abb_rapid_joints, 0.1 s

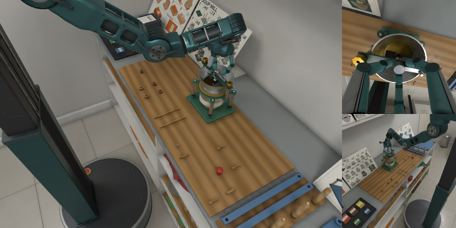R joints 8 45 59 39 -101 101, 614 -10 220, -1 -3 -100, -17 -99 3, 37, tips 0 -27 152, 23 13 152, -23 14 152. Torso joints 801. Base. Camera 147 -682 864, 24 61 -76, 93 -36 0
MoveAbsJ [8.0,45.2,59.3,39.2,-100.6,100.6], vmax, fine, tool0;
g_MoveTo 36.9;
Set_thumb [0.0,-26.6,152.2];
Set_index [23.0,13.3,152.2];
Set_middle [-23.4,13.5,152.1];
Set_torso [801.5];
Set_base [0.0,0.0,0.0];

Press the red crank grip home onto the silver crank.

MoveAbsJ [8.0,45.5,60.6,39.4,-101.7,101.5], vmax, fine, tool0;
g_MoveTo 37.3;
Set_thumb [0.0,-26.3,152.2];
Set_index [23.2,13.7,152.3];
Set_middle [-23.7,13.6,152.0];
